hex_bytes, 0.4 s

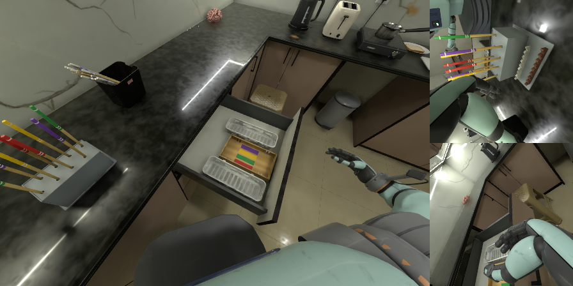R 424 409 230, -91 0 42, 38 43 82, 30, tips 13 18 104, 18 61 105, 3 61 106. L -600 303 218, 1 68 73, -94 -24 23, 81, tips 13 10 103, 18 -89 104, 3 -90 105. Base. Camera 683, 4 84 54, 100 -5 0

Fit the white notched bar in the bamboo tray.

8008008008008008009E680080080080080080080080080092A535A3CA589A9849000800800800800800800800800800800800800
